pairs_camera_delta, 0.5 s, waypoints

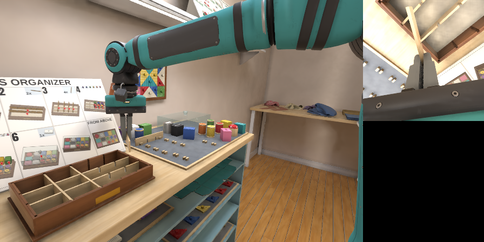R -168 44 585, -5 97 24, -93 5 -37, 3. Camera 1136, 4 -97 -22

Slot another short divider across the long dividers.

position x=-33 y=+27 z=-90 rotation rx=+1.3 ry=-27.6 rz=-6.4 grip=-3
